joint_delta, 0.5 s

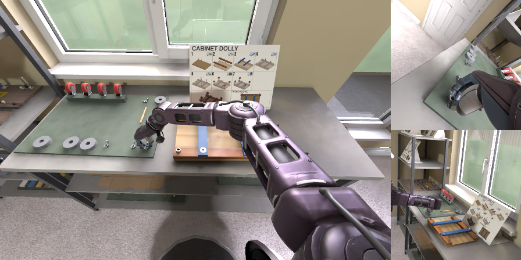R joints 76 16 -96 72 93 -41 -22, 541 75 22, 0 0 -100, 30 95 0, 8, tips 13 29 104, 20 51 105, 5 48 105, -8 34 51, -17 33 46. Torso joints 575. Base. Head -15 49. Camera 127 -21 553, 63 -17 -75, -26 -97 0

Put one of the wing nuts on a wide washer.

R580601459674404511734492t500512496i498494498m500493497r500500497l500501498 T501 B500500500 E501500
